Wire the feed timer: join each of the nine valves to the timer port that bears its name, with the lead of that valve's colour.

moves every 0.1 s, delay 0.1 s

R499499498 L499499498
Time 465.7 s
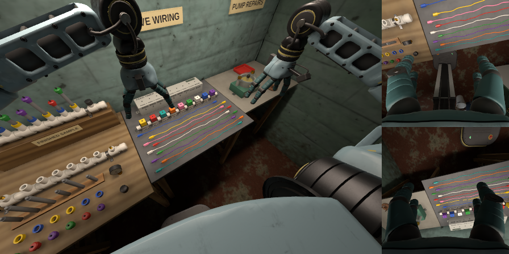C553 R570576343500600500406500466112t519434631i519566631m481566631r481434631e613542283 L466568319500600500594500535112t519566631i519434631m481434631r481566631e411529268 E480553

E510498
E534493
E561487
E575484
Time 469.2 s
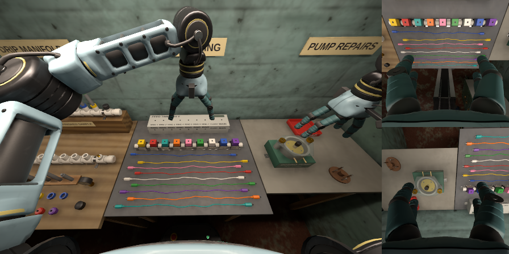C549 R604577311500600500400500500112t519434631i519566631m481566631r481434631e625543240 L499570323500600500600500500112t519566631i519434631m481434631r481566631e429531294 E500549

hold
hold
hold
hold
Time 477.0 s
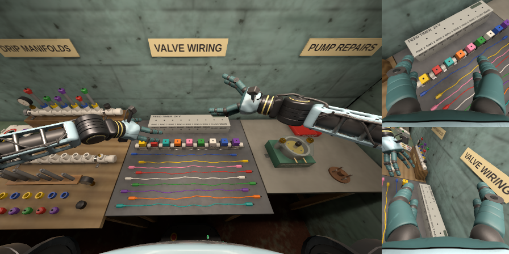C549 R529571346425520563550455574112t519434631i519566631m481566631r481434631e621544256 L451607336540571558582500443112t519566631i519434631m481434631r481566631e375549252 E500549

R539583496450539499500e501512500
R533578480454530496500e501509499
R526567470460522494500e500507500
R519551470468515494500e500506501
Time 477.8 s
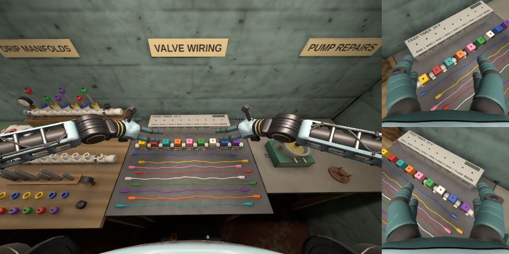C549 R544607337459570558581500558112t519434631i519566631m481566631r481434631e622550256 L451607336540571558582500443112t519566631i519434631m481434631r481566631e375549252 E500549

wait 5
R500499499
R500499498
hold
hold
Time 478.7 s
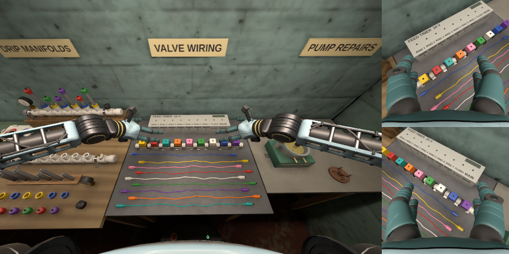C549 R544607337459571558581500558112t519434631i519566631m481566631r481434631e622550255 L451607336540571558582500443112t519566631i519434631m481434631r481566631e375549252 E500549

hold
R499505493501498501500t500508500i500492500m500492500r500508500 L501505493500502499500t500492500i500508500m500508500r500492500
R498512487502495502500t500512500i500488500m500488500r500512500 L502512487501505498500t500488500i500512500m500512500r500488500
R496522476503490503500t500511500i500488500m500488500r500511500 L504523476503510497500t500488500i500512500m500512500r500488500
R494531468504486505500t500511500i500489500m500489500r500511500 L506532467504514495500t500489500i500511500m500511500r500489500
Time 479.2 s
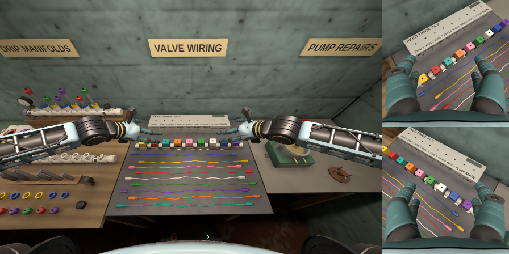C549 R543609334456570557580500561099t519443631i519558632m481558632r481442632e623551253 L451609334543570558581500441099t519557631i519442631m481442631r481558631e374551250 E500549

R493539460505483506500t500511500i500489500m500489500r500511500 L508540459505517494500t500489500i500511500m500511500r500489500
R492543456505481507500t500511496i500489497m500489497r500511498 L509543456505519493500t500489495i500511497m500511497r500489497
R493540460505483506500t500511489i500489491m500489491r500511492 L508539460505517494500t500489489i500511492m500511492r500489492
R494533467504486505500t500516482i500487485m500487485r500513486 L506532468504514495500t500484482i500513485m500513485r500487485e500509492
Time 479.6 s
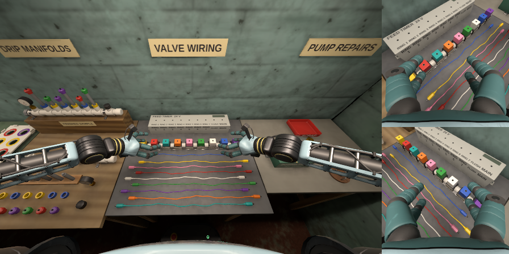C549 R541622322442564551567501574072t519456630i519545630m481545630r481455631e624555247 L454622321557564552568498427072t519543629i519455630m481455630r481545630e373554244 E500549

R494527473503488504500t500514484i500485483m500485483r500515483e500506499 L506527473503511496500t500486485i500515483m500515483r500485483
R494524475502489504500t500511488i500487486m500487486r500513485e499504503 L505524476503510496500t500489489i500513486m500513486r500487486
R495522478502491503500t500509493i500490490m500490490r500510489e499501504 L505522479503509497500t500491494i500510490m500510490r500490490e501508500
R496520481502492503500t500509496i500491494m500491494r500509493 L504519481503509498500t500492496i500509494m500509494r500491494
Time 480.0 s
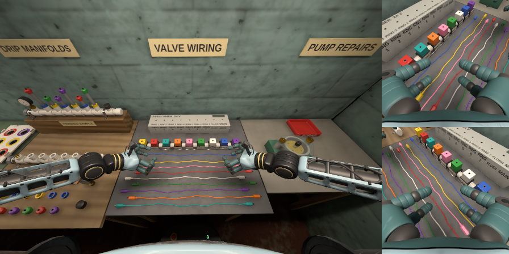C549 R539631313433559545556502583040t519473611i519529613m481529613r481471614e624556247 L456630312566559546558498419040t519527612i519471614m481471614r481529614e373556243 E500549

R498518483502492502500t500503499i500492497m500492497r500509497 L503518482502509498500t500498498i500509497m500509497r500491497e500515494
R497516483502491503500t500504500i500497499m500497499r500503499 L503516483502509497500t500496499i500503498m500503498r500497498e501513494
R498515483502491503500t500501500i500499499m500499499r500501499e493490521 L503515484502508496500t500499500i500502499m500502499r500498499
R497517481501490504500t500505498i500494497m500494497r500505497e494496519 L504516483502507496500t500495498i500505497m500505497r500495497
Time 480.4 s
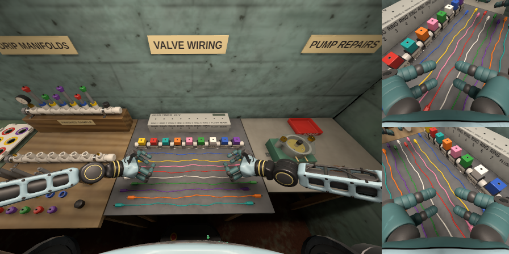C549 R538634309429556542551499586026t519479609i519522609m481522609r481479609e623553252 L457635307571557541550499414026t519521609i519479609m481479609r481521609e373559242 E500549

R497518481501491503500t500501499i500498499m500498499r500502499e495503513 L504517483503507496500t500499499i500502499m500502499r500498499
R497513485501493502500t500504498i500493497m500493497r500508497e496506508 L503513486t500495497i500508496m500508496r500492496
R498507491t500499501i500500501m500500501r500500501e498504504 Lt500501501i500500501m500500501r500500501
Re499502502 L500503495501502499500
